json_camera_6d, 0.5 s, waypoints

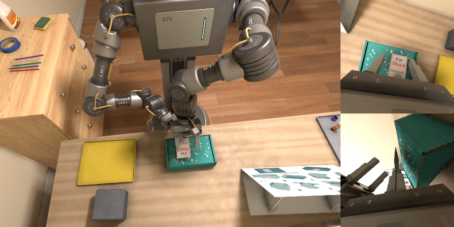R 46 114 885, 59 77 -25, 1 31 95, 0. L 70 136 818, 8 86 51, -99 11 -3, 66. Base. Camera 1775, -3 -49 -87
{"right": {"position": [0.046, 0.114, 0.885], "rotation": [-0.811, 0.559, -0.174, 0.008, 0.308, 0.951], "gripper": 0.000}, "left": {"position": [0.070, 0.136, 0.818], "rotation": [0.076, 0.504, -0.860, -0.994, 0.106, -0.026], "gripper": 0.066}, "base": [0.000, 0.000, 0.000]}

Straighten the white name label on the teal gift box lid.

{"right": {"position": [0.059, 0.117, 0.890], "rotation": [-0.810, 0.560, -0.174, 0.007, 0.305, 0.952], "gripper": 0.000}, "left": {"position": [0.070, 0.136, 0.818], "rotation": [0.076, 0.504, -0.860, -0.994, 0.106, -0.026], "gripper": 0.066}, "base": [0.000, 0.000, 0.000]}
